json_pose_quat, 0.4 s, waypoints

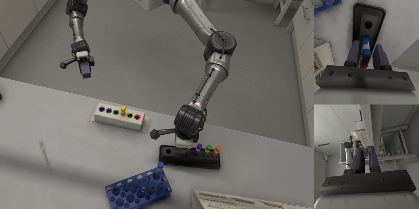R 464 172 -2, 40 92 -1, 0 -1 -100, 13. L 422 737 94, 0 0 -100, -71 -71 0, 34. Base. Camera 818 959 937, -43 -39 -81, -75 66 8
{"right": {"position": [0.464, 0.172, -0.002], "rotation": [0.690, -0.695, 0.145, -0.144], "gripper": 0.013}, "left": {"position": [0.422, 0.737, 0.094], "rotation": [0.002, 0.924, -0.381, 0.001], "gripper": 0.034}, "base": [0.000, 0.000, 0.000]}

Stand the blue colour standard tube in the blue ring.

{"left": {"position": [0.421, 0.737, 0.082], "gripper": 0.026}}
